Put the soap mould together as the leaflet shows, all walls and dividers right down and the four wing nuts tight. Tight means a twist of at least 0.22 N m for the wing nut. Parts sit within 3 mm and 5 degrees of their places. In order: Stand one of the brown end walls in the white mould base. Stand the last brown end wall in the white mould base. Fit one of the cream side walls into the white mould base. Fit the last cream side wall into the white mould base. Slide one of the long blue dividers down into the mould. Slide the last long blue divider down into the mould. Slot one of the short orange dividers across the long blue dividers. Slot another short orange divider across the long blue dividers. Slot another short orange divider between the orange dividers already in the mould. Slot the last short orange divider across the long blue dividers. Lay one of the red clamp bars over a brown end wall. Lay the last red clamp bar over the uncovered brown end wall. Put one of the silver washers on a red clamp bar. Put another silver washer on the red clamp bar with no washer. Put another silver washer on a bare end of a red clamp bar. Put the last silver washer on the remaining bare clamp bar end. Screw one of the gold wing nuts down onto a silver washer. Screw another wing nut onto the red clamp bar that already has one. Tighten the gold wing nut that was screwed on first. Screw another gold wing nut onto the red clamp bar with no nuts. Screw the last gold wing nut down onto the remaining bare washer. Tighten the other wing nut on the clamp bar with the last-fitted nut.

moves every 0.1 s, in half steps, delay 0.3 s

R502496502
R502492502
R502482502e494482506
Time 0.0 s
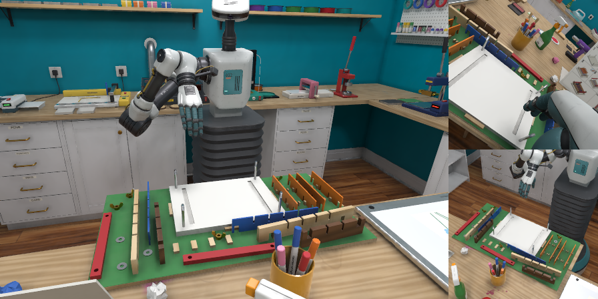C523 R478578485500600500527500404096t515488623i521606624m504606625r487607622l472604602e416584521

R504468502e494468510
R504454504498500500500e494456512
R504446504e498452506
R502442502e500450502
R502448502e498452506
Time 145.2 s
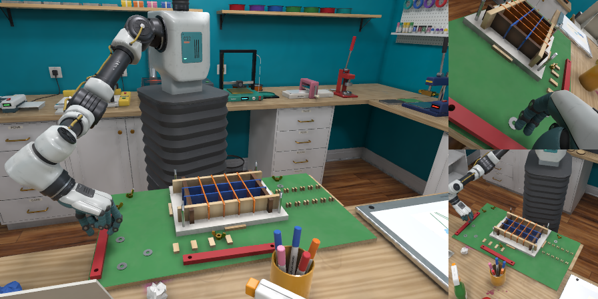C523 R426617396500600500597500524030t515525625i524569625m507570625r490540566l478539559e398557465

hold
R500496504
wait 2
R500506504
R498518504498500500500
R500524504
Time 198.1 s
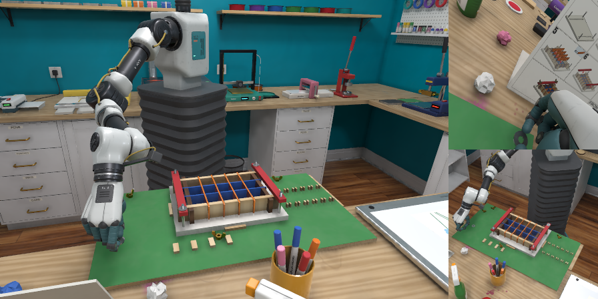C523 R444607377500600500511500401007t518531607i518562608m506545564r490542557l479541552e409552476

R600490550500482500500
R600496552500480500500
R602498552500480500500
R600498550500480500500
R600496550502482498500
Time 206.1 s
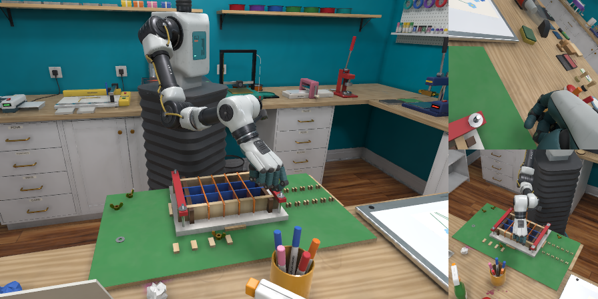C523 R530597415500600500573500431016t517525606i517569607m506544574r490540566l478539560e462569491

B480484434
B480485434
B481486439
B485488449
B489491462
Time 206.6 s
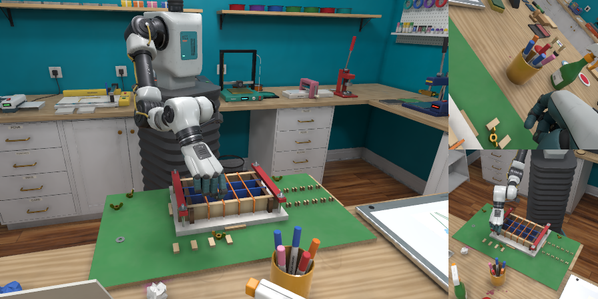C523 R488597405500600500559500419016t517525606i517569607m506544574r490540566l478539560e435569492

B494495479
hold
hold
hold
hold
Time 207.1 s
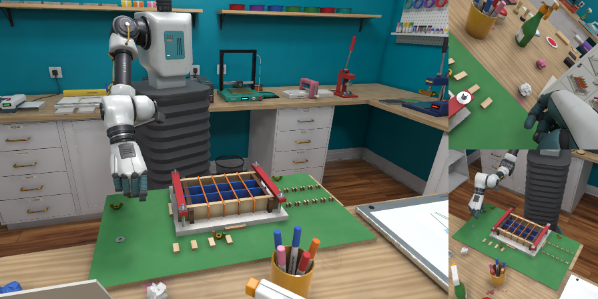C523 R449597404501600500545499411016t517525606i517569607m506544574r490540566l478539560e413569498

hold
hold
hold
hold
hold
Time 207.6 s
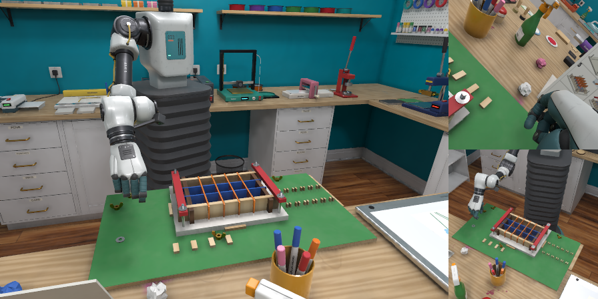C523 R450597403500600500545500410016t517525606i517569607m506544574r490540566l478539560e413569498

hold
R480496497500498500500
R456498488500496500500
R437506481500494500500
R433518479500492500500
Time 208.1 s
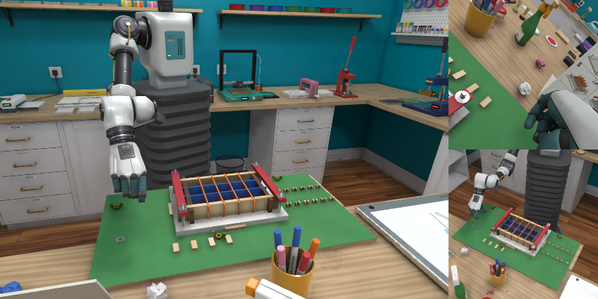C523 R450597403500600500545500410016t517525606i517569607m506544574r490540566l478539560e413569498

R455548486
R482576497500498500500
R500590504
R502584504
R502570504
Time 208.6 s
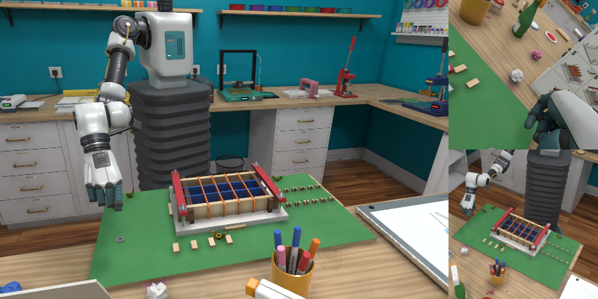C523 R436605398500600500549500413016t517525606i517569607m506544574r490540566l478539560e403568496

R500550502
R500524502
hold
hold
hold
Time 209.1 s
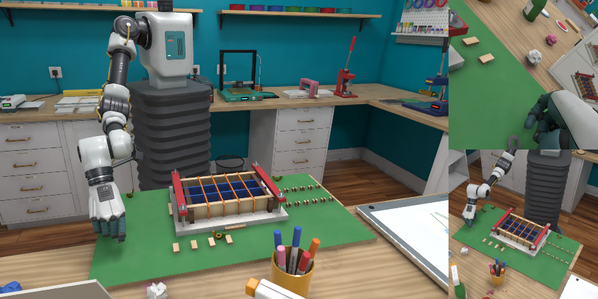C523 R436624399500600501549500413016t517525606i517569607m506544574r490540566l478539560e406569497

hold
R502504502
R502512502
R500512502
R500508502500500502500
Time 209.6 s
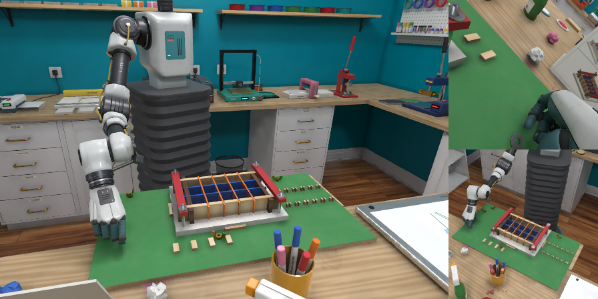C523 R436625399500600500549500413016t517525606i517569607m506544574r490540566l478539560e406569497

hold
hold
hold
Rt500505500i500496501
hold
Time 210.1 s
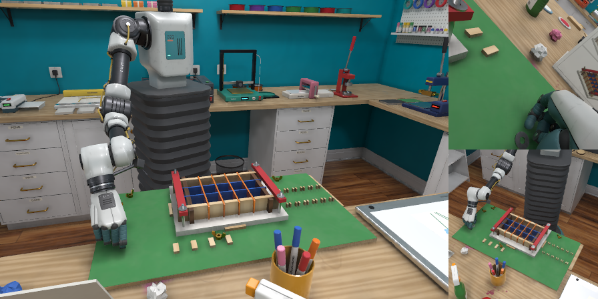C523 R436628398500600500549500413016t517525606i518569607m506544574r490540566l478539560e408569497

Ri500496500
Ri500495500
Rt500501500i501495500
Rt500497500i501495500
Ri501495500
Rt500500499i500499499
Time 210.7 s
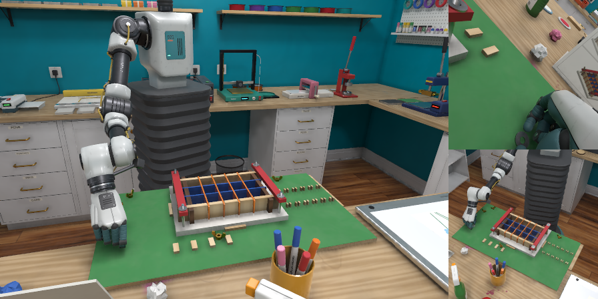C523 R436628398500600500549500413009t517530606i518564608m507544574r490540566l478539560e408569497

Rt500505499i500497499m500500497r500500497l501501498
hold
Rm500500497l501500497
Rm500500497r500500497l500500498
Ri501496498m500500497l500500498
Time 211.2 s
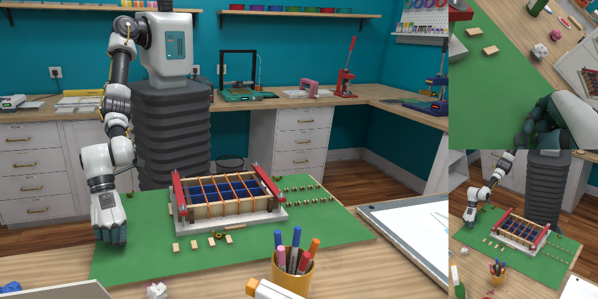C523 R436628399500600500549500413008t517529606i518561608m507544572r490540565l479539559e408569497

Rm500500497r500500497l500500498
Rm500500497r500500497l501501498
hold
Rm500500497r500501498l500501498
hold
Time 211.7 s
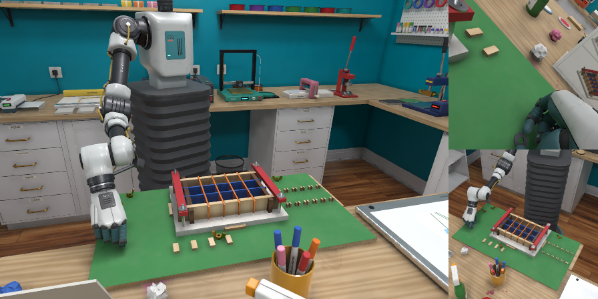C523 R436628399500600500549500413008t518530607i518561608m507544568r490540561l479540555e408569497

hold
R500490502m500501499r500501499l500501499
R500480502
R502466502
R502450504
R500424504t499501498i500497498m500500501r500501500
R500402504i500498499m500500502r500500501l501499501
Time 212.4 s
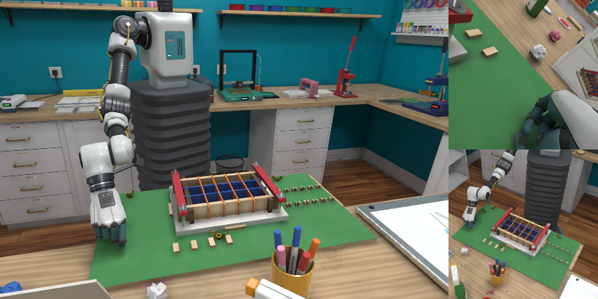C523 R436626398500600500549500413008t518530607i518562608m507544564r490541558l478541552e407569497

R502388506m500499503l501499502
R507390514502498500500r500500502
R522420545502488500500i501496498
R539454580500480500500
R548484602500474500500t500502499i501495497r500500499
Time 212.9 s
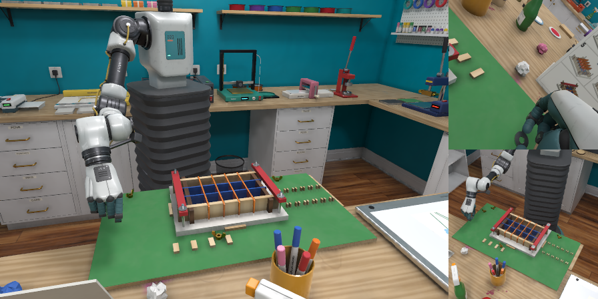C523 R436606399500600500549500413008t517530606i518562608m507544566r490542559l479541553e403568496

R550494608502472498500t500503499i501494498m500501499l500500499
R550498606502472498500m500501498r500500498
R552500608502472500500i501495498l500500498
R552500608502472500500
R552500608502472500500
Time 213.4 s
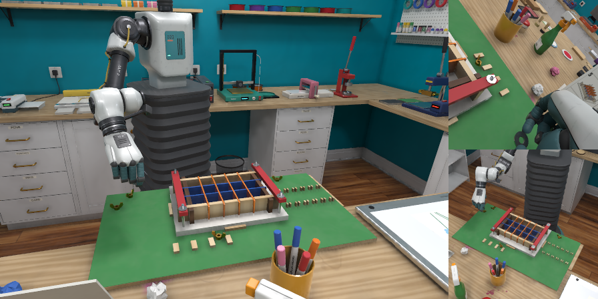C523 R446595421500600500565500424008t518530607i518562608m507544566r490542559l479541554e399576508

R552500608502474500500
R550506602502474500500
R537524578502480500500
R522540549502488500500
R511544524t499502498i501496498
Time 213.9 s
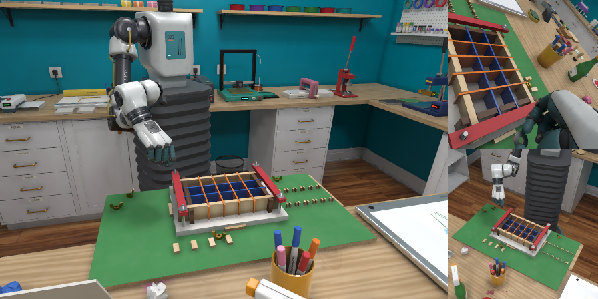C523 R458595446500600500580500440008t518530607i518562608m507545565r490542558l479541552e406584521

R506536508i501497498m500500501l500500501
R502520500500498500500m500499502r500500501
Rt499501499i500496498r500500502l500500502
hold
hold
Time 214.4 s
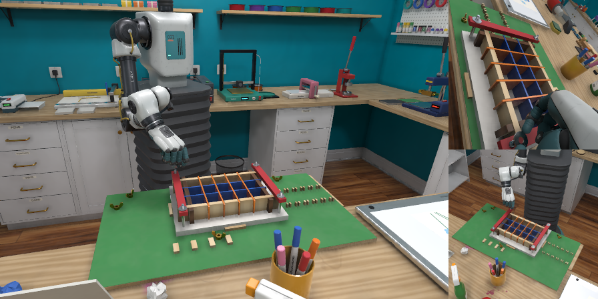C523 R463604457500600500586501448008t518530607i518562608m507545565r490542558l478541552e411587533

hold
hold
hold
R502498500
hold
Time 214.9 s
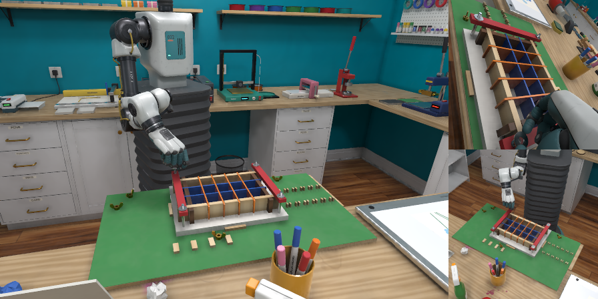C523 R463605457500600501586501449008t517530607i518562608m507544567r490542560l478541554e411587533

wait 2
R502500502
R502502502498500498500
hold
R500500504
R502500502
R502500502
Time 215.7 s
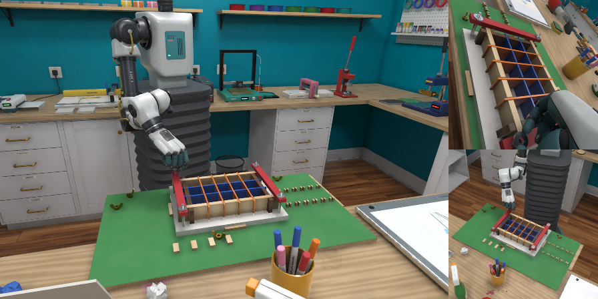C523 R463606457500600500586500449008t517530607i518562608m507544567r490542560l478541554e411587534

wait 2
R500500500
hold
R500502502
R502504502
R502506502
